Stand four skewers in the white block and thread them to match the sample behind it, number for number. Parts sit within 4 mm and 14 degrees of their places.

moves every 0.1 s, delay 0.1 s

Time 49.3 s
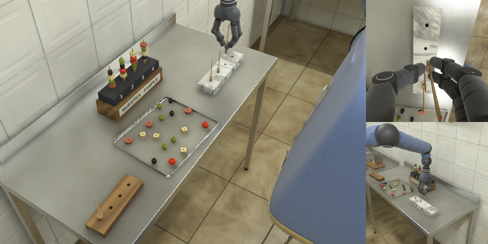C545 R549729601504600497586495450005t500486677i515514678m485513678e642596580

R501528501e499529503
R500517499e498520502
R500507498e498510501
R500502497501500500500e498506501
hold
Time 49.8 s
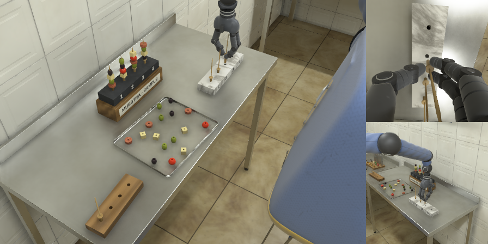C545 R549740603504600498586496450005t500486677i515514678m485513678e641607581

hold
hold
hold
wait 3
R500497498
hold
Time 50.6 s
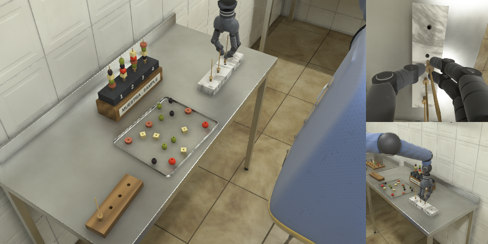C545 R549740602504600498586496450005t500486677i515514678m485513678e641607581

hold
hold
R502501502501500499500
R503504505502500499500
R503506504502500499500
R502506501
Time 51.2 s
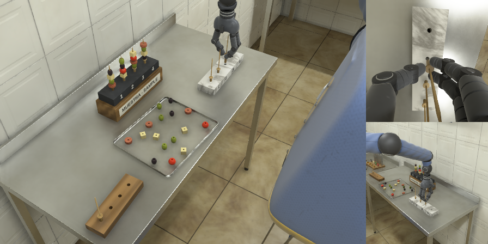C545 R549741604505600500586496450005t500486677i515514678m485513678e641607581

R500505499
R500504498
R500505498
R500507498
R500504498i500495498m500498499
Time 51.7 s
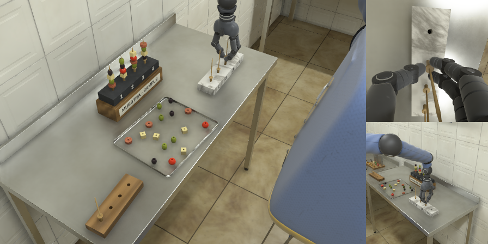C545 R550745604505600500586496450005t500486677i515514678m485513678e639609582

hold
R501498499
hold
hold
hold
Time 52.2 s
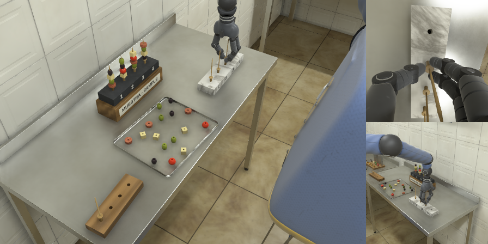C545 R550746604505600500586496450005t500486677i515514678m485513678e639609582

R499502499
R499505499
R499507498
R500506498
R501504498
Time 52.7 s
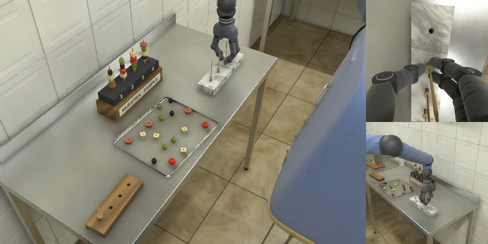C545 R549749604505600500586496450005t500486677i515514678m485513678e638610582

R501502499t500503499i500497499
Rt500501500i500499500m500499500
Rt500499500i500501500m500501500
Rt500498500i500502500m500502500
Rt500497500i500503500m500504500
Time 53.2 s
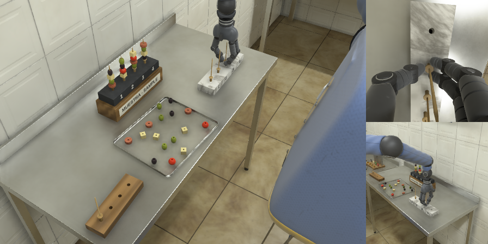C545 R549750605505600500586496450007t500485677i515515678m485514678e638611582

Rt500496500i500504500m500505500
Rt500491500i500510500m500510500
Ri500507500m500507500
hold
Rm500501500
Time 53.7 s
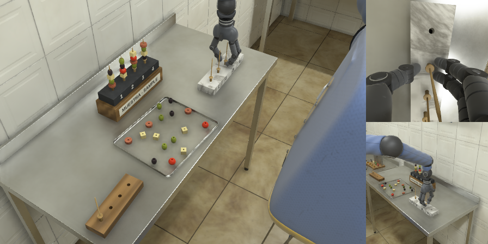C545 R549750605505600500586496450025t500476677i515523678m485523678e638611582

R500496498
R500486498
R500473498
R500458499e507484498
R500449498e506481498
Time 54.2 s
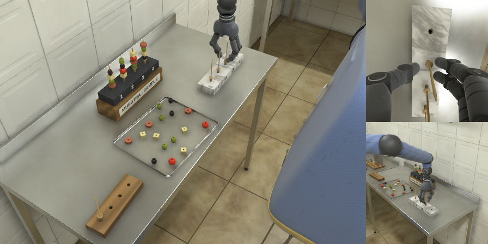C545 R549743604505600500586496450026t500475677i515524678m485524678e640609582

R497445494e505482498
R494449487e502483498
R486466472e493488499
R477481459
R472491451
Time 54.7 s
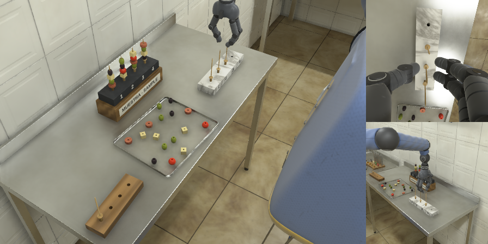C545 R545721597504600501586497450026t500475677i515524678m485524678e644600580

R472496449
R473498449e471496501
R473498450e472496501
R473498450e469497500
R474499450499499501500e468500499
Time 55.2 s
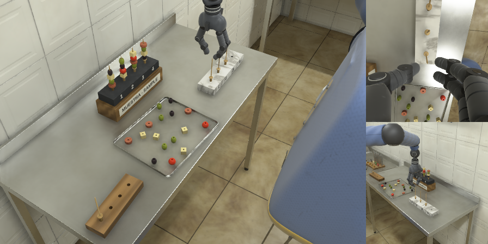C545 R531719571505600501586496450026t500475677i515524678m485524678e629597581

R473499449e468500499
R473498449e465500498
R473498450e461500496
R473499450e461500495
R473498450e461500494
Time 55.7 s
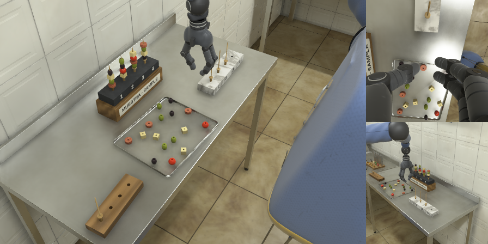C545 R517720545504600501587497451026t500475677i515524678m485524678e610596579

R473498450e460502493
R474499450500499501500e459502491
R474499450e458502489
R473498450e457501487
R473499449e453492482
